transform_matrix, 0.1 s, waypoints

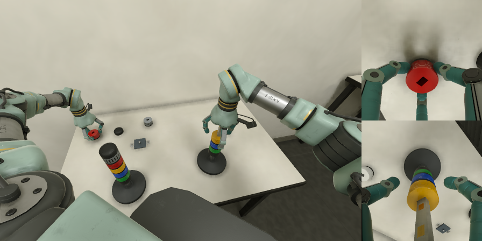R 494 86 932, 0 -1 -100, -80 60 0, 81, tips 0 -48 146, 42 24 146, -42 24 147. L 341 698 764, 0 0 -100, 89 -46 0, 44, tips 0 30 146, 25 -15 146, -27 -15 146. Base. Head 28 45. Camera 95 40 1394, 62 33 -71, 47 -88 0
right matrix: -0.599 -0.801 0.001 0.494 -0.801 0.599 -0.005 0.086 0.004 -0.004 -1.000 0.932; gripper: 0.081; thumb: 0.000 -0.048 0.146; index: 0.042 0.024 0.146; middle: -0.042 0.024 0.147
left matrix: 0.458 0.889 0.003 0.341 0.889 -0.458 0.000 0.698 0.002 0.003 -1.000 0.764; gripper: 0.044; thumb: 0.000 0.030 0.146; index: 0.025 -0.015 0.146; middle: -0.027 -0.015 0.146
base: 0.000 0.000 0.000
head: 0.489 0.787

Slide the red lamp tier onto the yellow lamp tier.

right matrix: -0.594 -0.805 0.003 0.494 -0.805 0.594 -0.005 0.086 0.002 -0.005 -1.000 0.952; index: 0.042 0.025 0.146
left matrix: 0.458 0.889 -0.003 0.341 0.889 -0.458 -0.005 0.698 -0.005 -0.001 -1.000 0.794; gripper: 0.030; thumb: 0.000 0.013 0.140; index: 0.003 -0.001 0.135; middle: -0.005 -0.003 0.136
base: 0.000 0.000 0.001
head: 0.479 0.787
